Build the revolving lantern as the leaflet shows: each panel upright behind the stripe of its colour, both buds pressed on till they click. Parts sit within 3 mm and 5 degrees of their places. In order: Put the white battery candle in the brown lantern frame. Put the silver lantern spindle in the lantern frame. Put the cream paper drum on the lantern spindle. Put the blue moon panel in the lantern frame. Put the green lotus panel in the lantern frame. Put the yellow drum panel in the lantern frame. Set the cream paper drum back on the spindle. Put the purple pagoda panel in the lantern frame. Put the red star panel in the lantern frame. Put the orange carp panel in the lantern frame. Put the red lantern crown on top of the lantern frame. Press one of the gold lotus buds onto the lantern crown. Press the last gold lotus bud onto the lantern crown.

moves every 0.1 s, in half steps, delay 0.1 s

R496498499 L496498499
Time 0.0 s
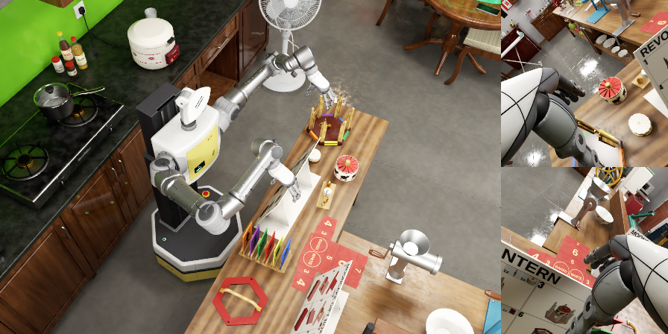C553 R541902524499600500582501442103t509490633i525612635m507613635r489613631e469873471 L585892642499600500419500558104t509510633i525388635m507387635r489387631e535900716

R497496499 L497496499
R497492499e503494501 L497490499e500490500
R497484499e503486501 L496482499e500484500
R496476499e502478499 L496474499e500476500
R496468499e503472501 L496468499e500470500
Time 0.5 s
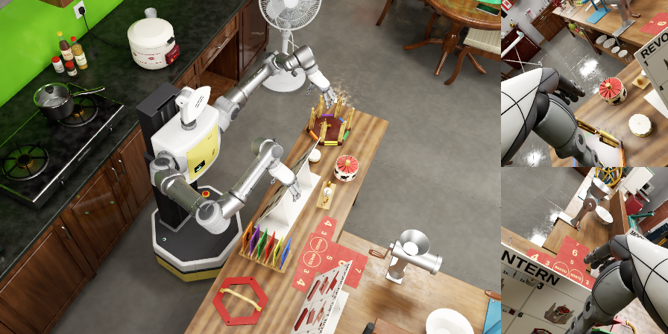C553 R541900523499600500582501442103t509490633i525612635m507613635r489613631e469871471 L585890642499600500419499558104t509510633i525388635m507387635r489387631e535898716

R496462499e503466501 L496460499e500462500
R497456499e503460501 L496454501e500456500
R498448501e503452501 L498448501e500448500
R496442501e501448504 L497442499e500444500
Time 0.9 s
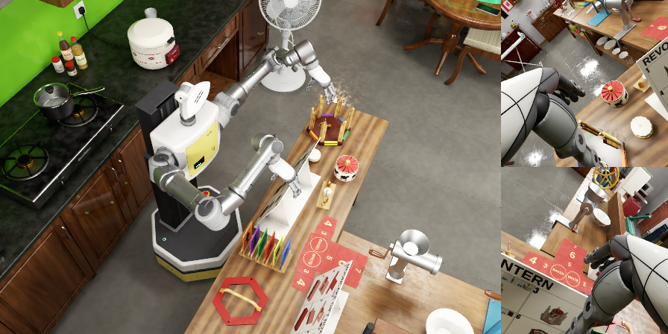C553 R541893523499600500582501442103t509490633i525612635m507613635r489613631e469864471 L585883642499600500419500558104t509510633i525388635m507387635r489387631e535891716

R496446499e501452502 L496446499e499446498
R496450499e501456502 L496448499e500450500
R497456499e503462501 L496456499e500458500
R497458499e503462501 L497458499e500460500
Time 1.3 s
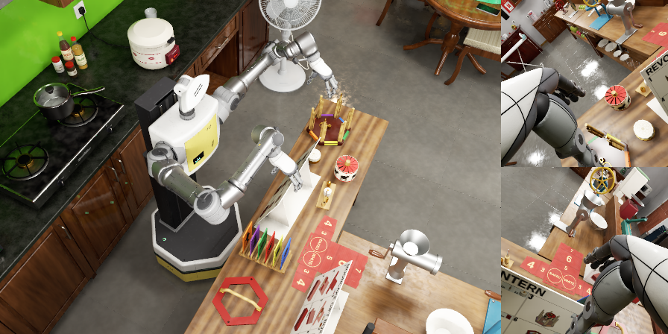C553 R541882524499600500582501442103t509490633i525612635m507613635r489613631e469853471 L584872642499600500419499558104t509510633i525388635m507387635r489387631e535880716

R497460499e502462499 L497460499e500460500
R496456499e503458501 L497456499e500456500
R496454499e503458501 L496454499e500456500
R496454499e503458501 L496454499e500456500
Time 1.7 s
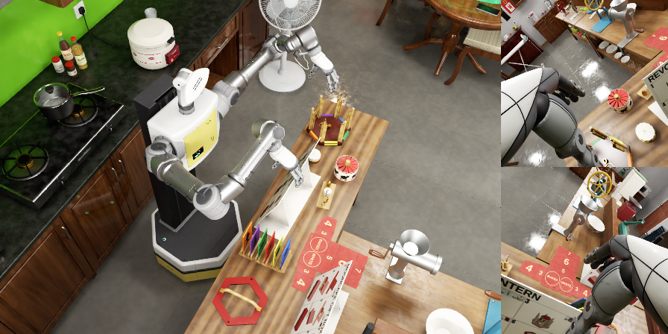C553 R541873523499600500582501442103t509490633i525612635m507613635r489613631e469845471 L585863642499600500419499558104t509510633i525388635m507387635r489387631e535871716

R496454499e503458501 L496454501e500454500
R496456501e503458501 L496454501e500456500
R498454501e503456501 L496452499e500452500
R497456499e503458501 L496454499e500454500
